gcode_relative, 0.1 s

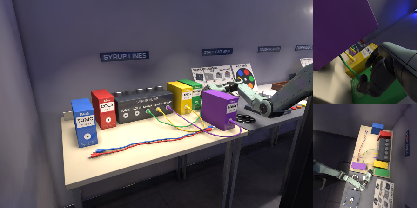R 89 -666 938, 50 -44 -75, 80 -11 59, 14, tips 22 33 129, 23 79 131, 8 52 89, -13 48 79. Base. Camera 1008 295 1364, -46 -82 -33, -87 49 -1

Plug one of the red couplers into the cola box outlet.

G4 P0
